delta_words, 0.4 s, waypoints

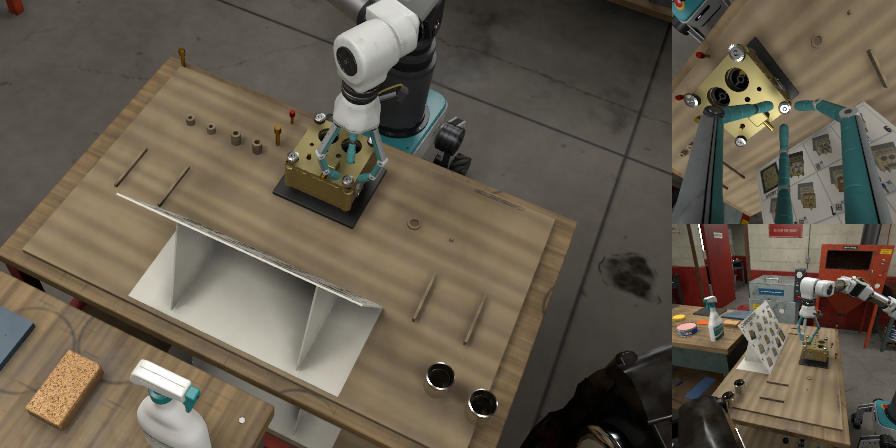R 97 1097 863, 0 100 0, -10 0 -100, 37, tips 0 -25 199, 22 13 199, -22 12 199. Base. Camera 1250, 5 83 56, 100 -7 0

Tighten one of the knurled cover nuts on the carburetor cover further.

R left 1 down 9 near 2 ccw 8 open 1t500500500i500500500m500500500 B500500500
